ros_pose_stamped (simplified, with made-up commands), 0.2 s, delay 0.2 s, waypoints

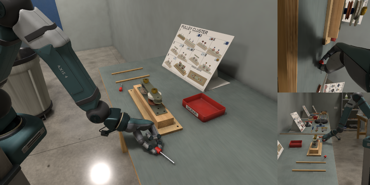R 112 -538 17, -46 -62 -64, 80 -59 0, 4, tips 15 33 124, 16 59 125, 7 45 62. Base. Camera -321 -594 505, 84 20 -51, 19 -98 -7
pose: {position: {x: 0.1125, y: -0.5381, z: 0.0171}, orientation: {x: 0.809, y: 0.407, z: -0.377, w: 0.191}}
gripper: {position: 0.0040}
thumb: {thumb_x: 0.0154, thumb_y: 0.0333, thumb_z: 0.1241}
index: {index_x: 0.0156, index_y: 0.0593, index_z: 0.1254}
middle: {middle_x: 0.0067, middle_y: 0.0454, middle_z: 0.0625}
base: {forward: 0.0000, left: 0.0000, turn_left: 0.000}

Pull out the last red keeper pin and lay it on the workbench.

pose: {position: {x: 0.1122, y: -0.5391, z: 0.0157}, orientation: {x: 0.809, y: 0.407, z: -0.378, w: 0.192}}
gripper: {position: 0.0000}
thumb: {thumb_x: 0.0178, thumb_y: 0.0583, thumb_z: 0.1141}
index: {index_x: 0.0205, index_y: 0.0349, index_z: 0.1147}
middle: {middle_x: 0.0067, middle_y: 0.0454, middle_z: 0.0624}
base: {forward: 0.0010, left: 0.0000, turn_left: 0.000}
